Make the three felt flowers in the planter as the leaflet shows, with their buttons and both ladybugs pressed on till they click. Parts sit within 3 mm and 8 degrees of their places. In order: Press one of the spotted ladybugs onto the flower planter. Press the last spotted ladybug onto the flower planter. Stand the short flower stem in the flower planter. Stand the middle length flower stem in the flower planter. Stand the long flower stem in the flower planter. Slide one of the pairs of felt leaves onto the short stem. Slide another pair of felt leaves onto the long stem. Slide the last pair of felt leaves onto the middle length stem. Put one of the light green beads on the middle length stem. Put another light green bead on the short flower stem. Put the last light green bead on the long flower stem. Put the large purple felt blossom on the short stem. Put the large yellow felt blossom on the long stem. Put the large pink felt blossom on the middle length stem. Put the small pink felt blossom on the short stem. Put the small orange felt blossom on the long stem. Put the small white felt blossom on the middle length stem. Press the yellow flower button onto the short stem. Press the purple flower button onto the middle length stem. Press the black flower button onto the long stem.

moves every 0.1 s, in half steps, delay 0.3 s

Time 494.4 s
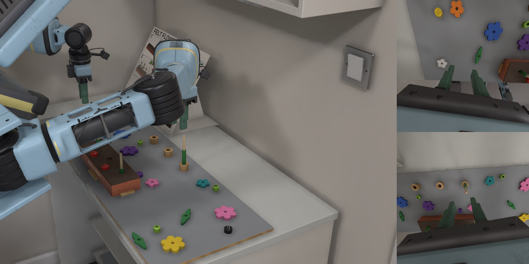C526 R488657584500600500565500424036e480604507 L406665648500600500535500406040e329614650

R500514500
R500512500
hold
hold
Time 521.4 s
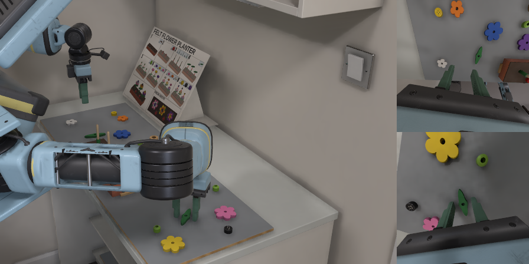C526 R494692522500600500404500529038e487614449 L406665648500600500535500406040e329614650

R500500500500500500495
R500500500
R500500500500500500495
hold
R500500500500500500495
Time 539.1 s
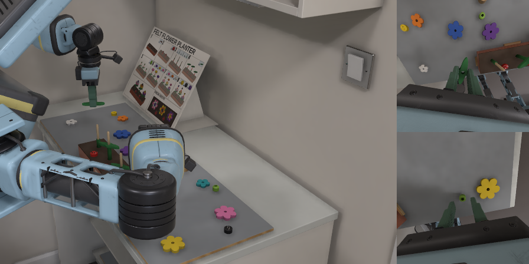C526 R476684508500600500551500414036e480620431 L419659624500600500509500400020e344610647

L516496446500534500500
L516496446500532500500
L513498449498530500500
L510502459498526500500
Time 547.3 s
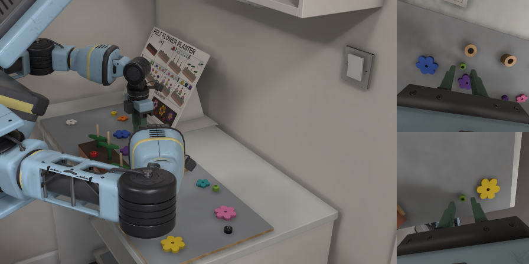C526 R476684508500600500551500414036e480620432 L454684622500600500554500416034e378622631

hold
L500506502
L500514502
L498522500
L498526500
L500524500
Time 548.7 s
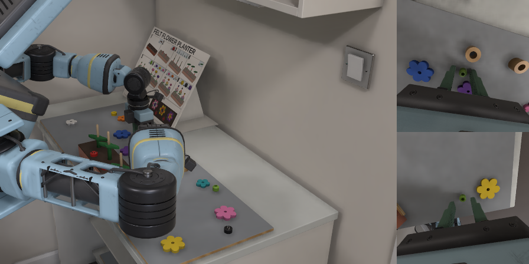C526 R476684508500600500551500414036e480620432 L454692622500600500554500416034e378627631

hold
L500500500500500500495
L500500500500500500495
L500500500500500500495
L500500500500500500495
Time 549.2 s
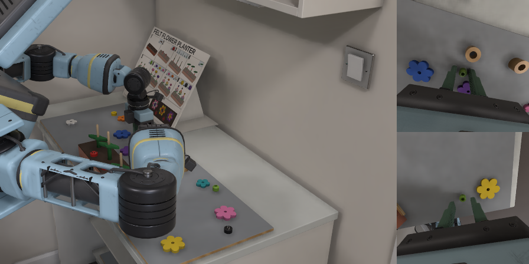C526 R476684508500600500551500414036e480620432 L454692622500600500554500416027e378627631

L500500500500500500495
L500500500500500500495
L500500500500500500495
hold
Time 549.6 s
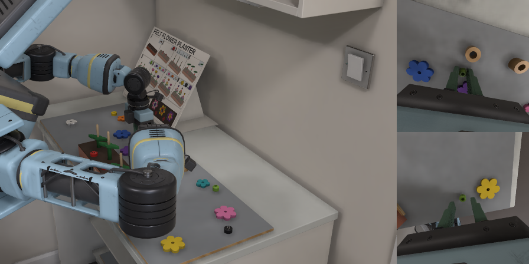C526 R476684508500600500551500414036e480620432 L454692622500600500554500416017e378627631

L500500500500500500495
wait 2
L500490500
L500478500e500480500
L500464500
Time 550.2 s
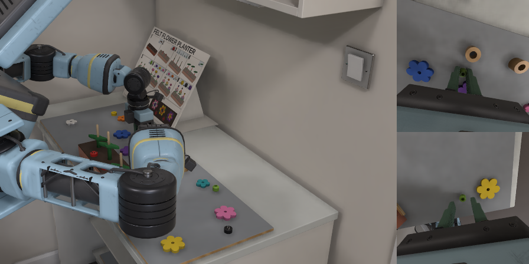C526 R476684508500600500551500414036e480620432 L454692622500600500554500416016e378627631

L500452500
L498432500
L496416497
L489408492
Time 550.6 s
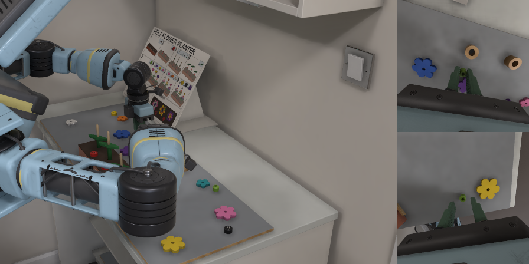C526 R476684508500600500551500414036e480619432 L454686622500600500554500416016e378623631

L478412485e483448508
L463426473
L449446461
L436468451
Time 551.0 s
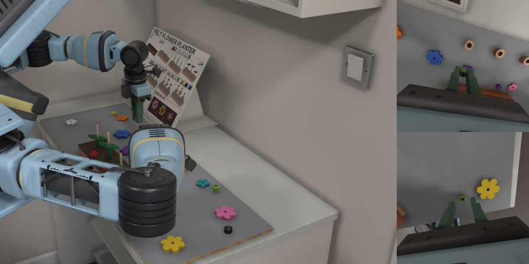C526 R476684508500600500551500414036e480619432 L452668621501600500554499416016e376616632

L429482446500500502500
L430490448e459486521
L436494453
L445498458
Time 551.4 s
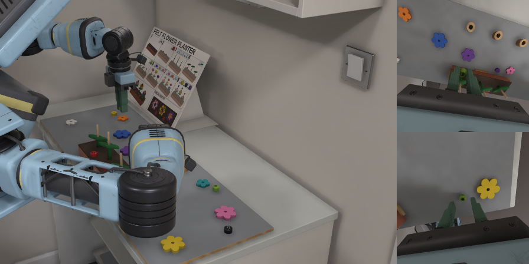C526 R476684508500600500551500414036e480619432 L441658612501600500554500416016e369608636

L460502466
L475512476
L486520486
L495522493
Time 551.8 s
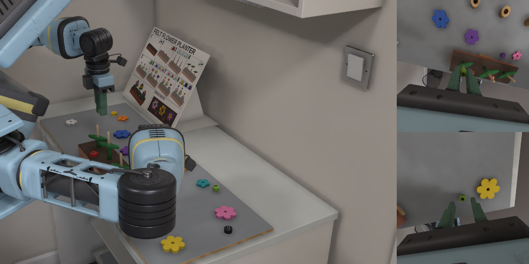C526 R476684508500600500551500414036e480620432 L428657602500600500554500416016e361606640

L498518498
L500514498
L500510498
L500506500
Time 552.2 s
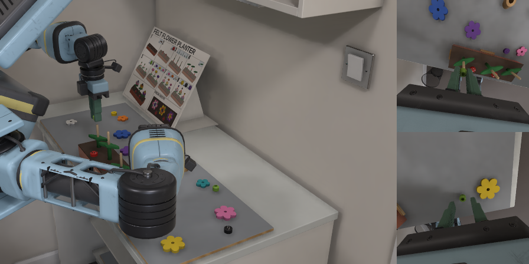C526 R476684508500600500551500414036e480620432 L425660599500600500554500416016e360608641

hold
hold
hold
L502502498
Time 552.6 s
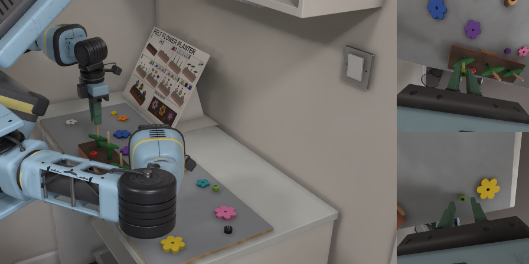C526 R476684508500600500551500414036e480620432 L425662599500600500554500416016e360609641

L502504498
L502506500
hold
L500504500
L500506500
L500508500
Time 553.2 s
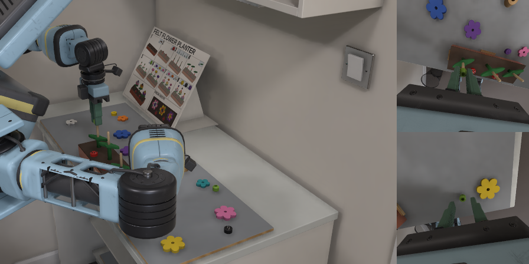C526 R476684508500600500551500414036e480620432 L425663599500600500554500416016e360609641

L500506502
L500504500
L500504500
hold
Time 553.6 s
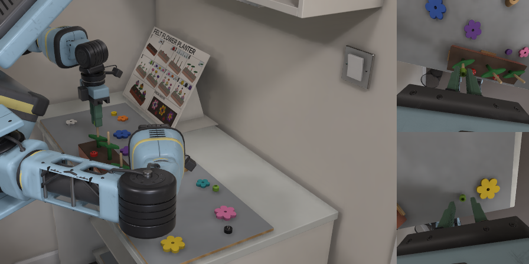C526 R476684508500600500551500414036e480620432 L425664599500600500554500416016e361610641

hold
hold
L500504500e498494500
L500508498
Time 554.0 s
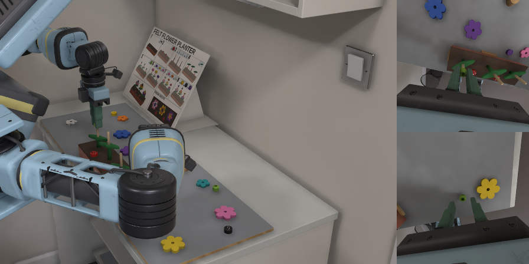C526 R476684508500600500551500414036e480620432 L425665599500600500554500416016e361610641

L500512498
L500518498
L500522500
L500520500
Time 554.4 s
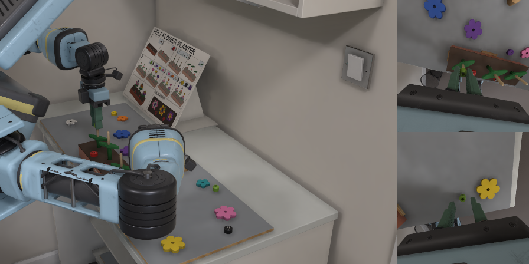C526 R476684508500600500551500414036e480620432 L425666599500600500554500416016e360610641

L500518500
L500516500
L500512500
L500510500
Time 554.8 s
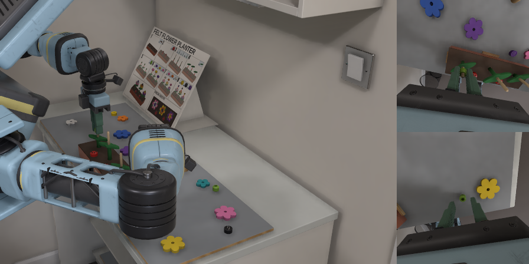C526 R476684508500600500551500414036e480620431 L425671599500600500554500416016e361612641

L500508500
L500506500
hold
hold
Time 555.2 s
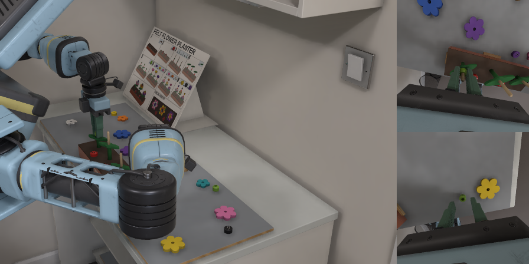C526 R476684508500600500551500414036e480620431 L425673599500600500554500416016e361614641

hold
L500502500500500500518
hold
hold
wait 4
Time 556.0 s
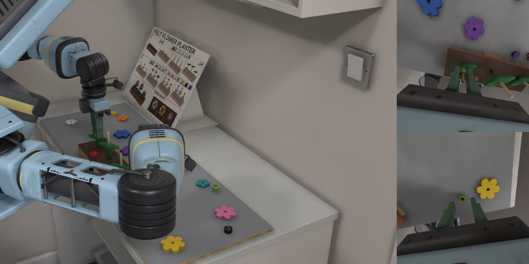C526 R476684508500600500551500414036e480620432 L425674599500600500554500416016e361614641

hold
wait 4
L498486502500500500520
L498468502
L502446502
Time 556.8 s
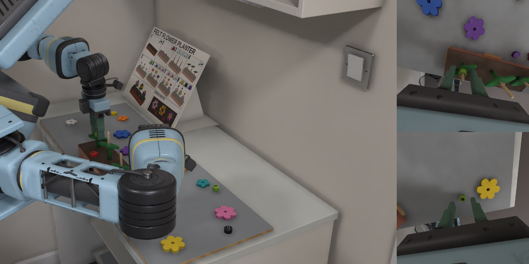C526 R476684508500600500551500414036e480620432 L425674599500600500554500416034e361614641

L503434510
L505450539500502500500e483476504
L506476572500506500500
L508500590500508500500
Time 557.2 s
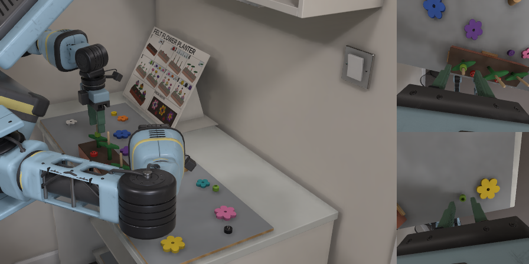C526 R476684508500600500551500414036e480620432 L425665600500600500554500416054e360611641

L509514594500508500500
L511518592500508500500
L511520592500508500500e489510507
L511520594502508500500
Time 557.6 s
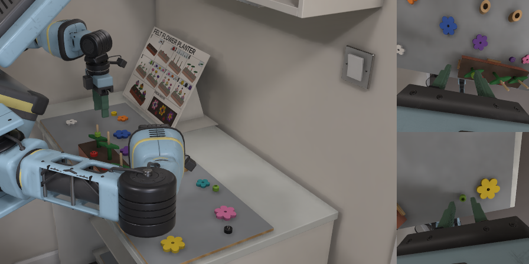C526 R476684508500600500551500414036e480619432 L427661615500600500550500413054e356609643

L511516596502508500500
L509514594500508500500
L509512594500508498500
L511514594502508498500
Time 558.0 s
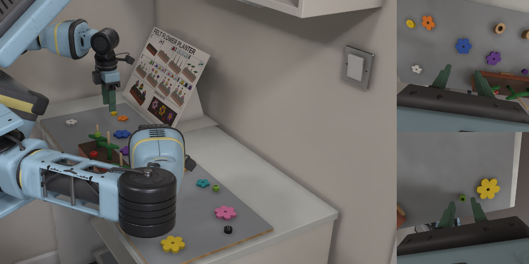C526 R476684508500600500551500414036e480619432 L429665636500600500545500410054e353612645

L511518594502508500500
L511528584502508500500
L508542572502508500500
L503548549
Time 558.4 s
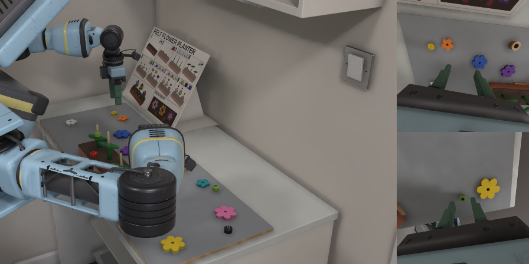C526 R476684508500600500551500414036e480619432 L431668656500600499539499408054e354615644

L502548527e511518495
L502542512
L501532506
L502522502500502498500
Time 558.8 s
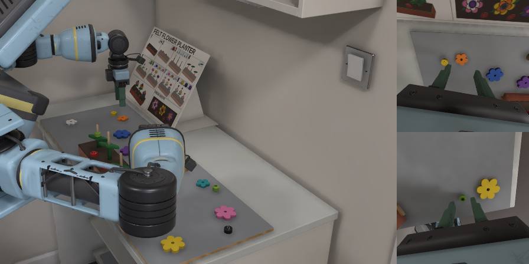C526 R476684508500600500551500414036e480619432 L432677670500600500535500406054e360620642

L502518498
L502514498500500500500
L502510498
L500506500
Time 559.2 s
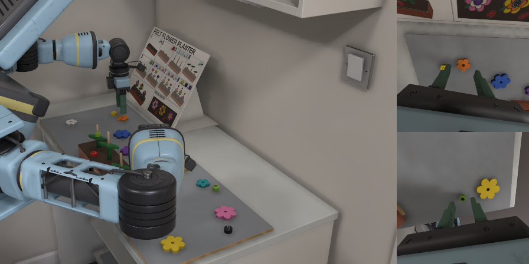C526 R476684508500600500551500414036e480620431 L433684671500600500534500406054e361623642

hold
hold
hold
R500508500
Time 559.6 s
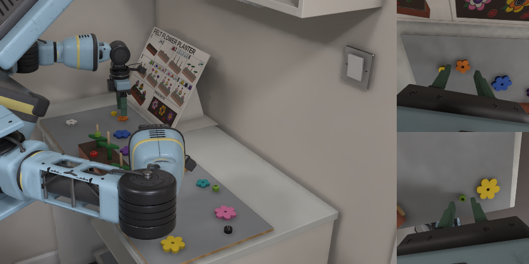C526 R476684508500600500551500414036e480620431 L433686671500600500534500406054e362625642

R502516500
R502522500
R500524500
R500522500
R500518500
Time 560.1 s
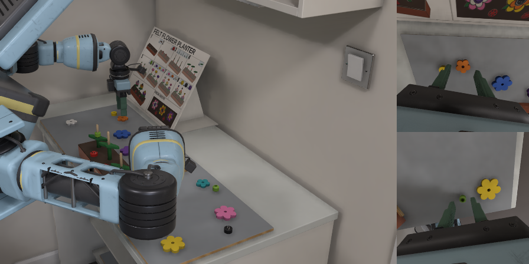C526 R476686508500600500551500414036e480621432 L433686671500600500534500406054e362625642

R500514500
R500510500
hold
hold
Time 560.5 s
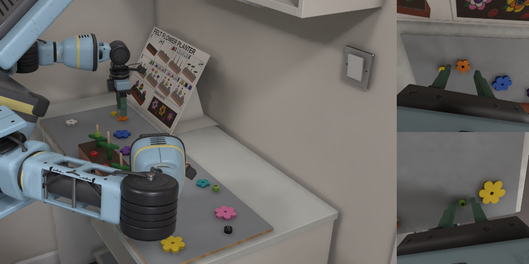C526 R477691508500600500551500414036e481622432 L433686671500600500534500406054e362625642

hold
R500500500500500500495
hold
R500500500500500500495
R500500500500500500495
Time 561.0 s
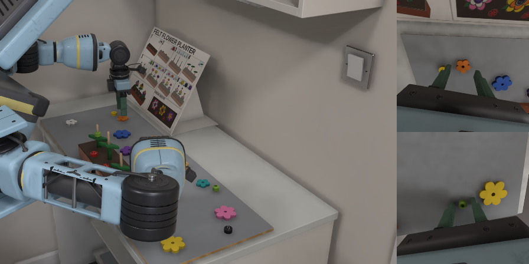C526 R477692508500600500551500414036e481622432 L433686671500600500534500406054e362625642

R500500500500500500495
R500500500500500500495
R500500500500500500495
R500500500500500500495
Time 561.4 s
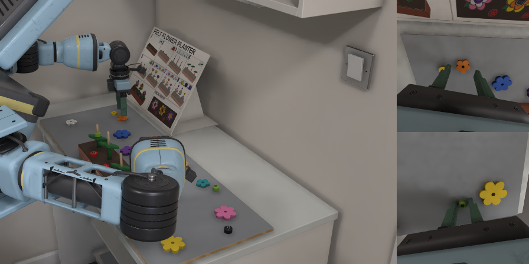C526 R477692508500600500551500414026e481622432 L433686671500600500534500406054e362625642

R500500500500500500495
R500500500500500500495
hold
hold
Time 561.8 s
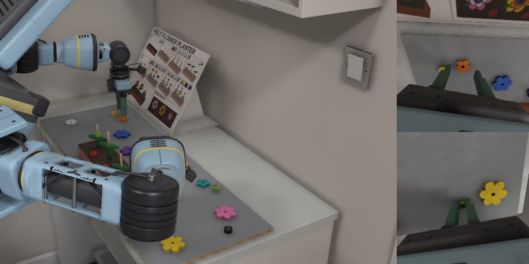C526 R477692508500600500551500414017e481622432 L433686671500600500534500406054e362625642

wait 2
R500490500
R500478500
R500460502
R500444502
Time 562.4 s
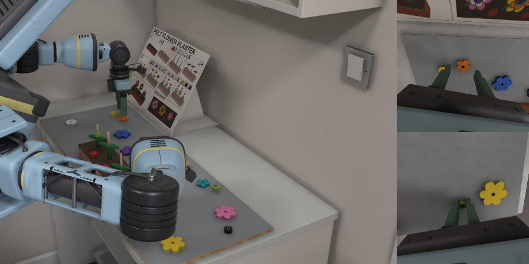C526 R477692508500600500551500414017e481622432 L433686671500600500534500406054e362625642

R495426507
R490414517500500500500
R481418538e517462539
R470432558
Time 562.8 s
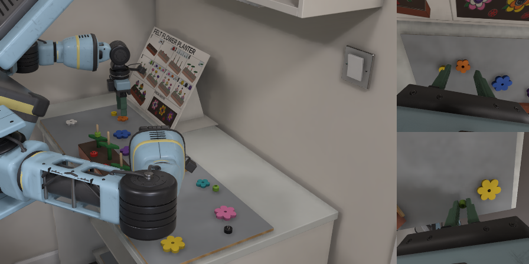C526 R477684508500600500551500414017e480620432 L433686671500600500534500406054e362625642

R461456575
R456478583e525464594
R452486586
R452490584
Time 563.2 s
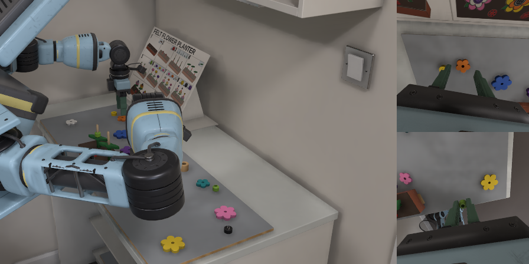C526 R473666516500600500551500414017e484613440 L433685671500600500534500406054e362623641

R453492588
R457494589
R458492587e492480600
R461492581 L500502500
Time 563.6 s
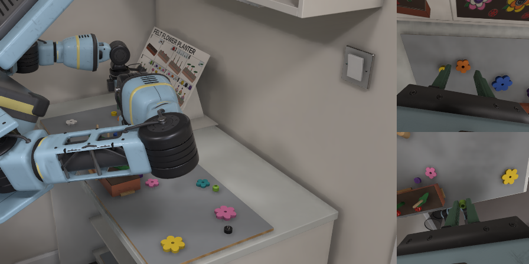C526 R462663534500600499551499414017e488606462 L433685671500600500534500406054e362624642

R466494568
R473500551
R481508534
R489516521
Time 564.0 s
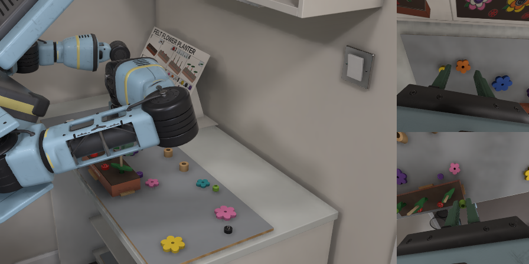C526 R453661553500600499551499414017e487603484 L433686671500600500534500406054e362625642

R495518509
R497516504
R498514500
R498510500
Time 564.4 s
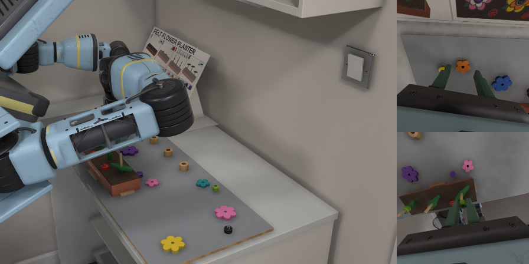C526 R449663561500600500551500414017e485603493 L433686671500600500534500406054e362625642

R500506500
hold
hold
hold
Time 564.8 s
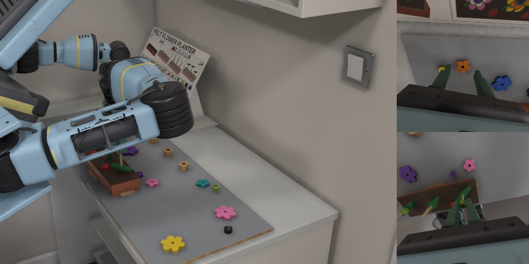C526 R448666561500600500551500414017e485605494 L433686671500600500534500406054e362625642

hold
R500502500
hold
R500504500
R498504500
R498504500
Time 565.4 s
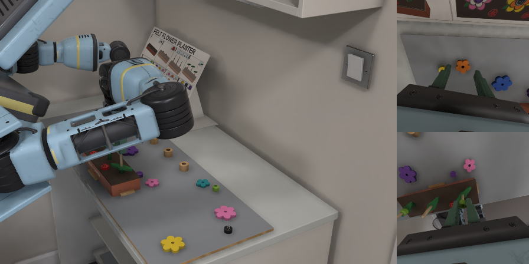C526 R448666561500600500551500414017e485605494 L433686671500600500534500406054e362625642

R500504500
R500506500
R500506500
R500504500
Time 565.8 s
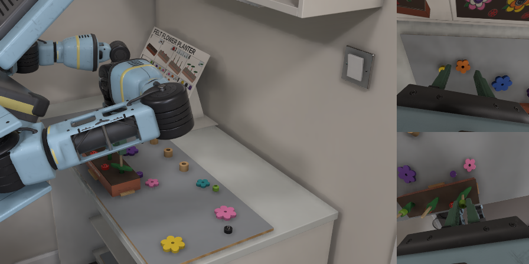C526 R448667561500600500551500414017e485606494 L433686671500600500534500406054e362625642

R500502500
hold
hold
R500504500
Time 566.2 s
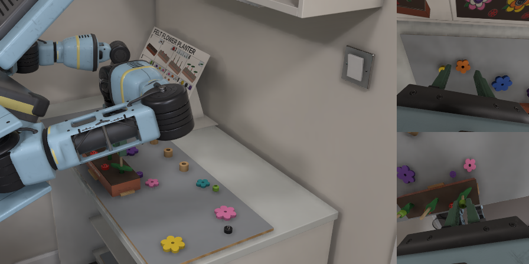C526 R448668562500600500551500414017e485606494 L433686671500600500534500406054e362625642

R500510500e500498500
R500516500
R500518500
R500522498
R500520498
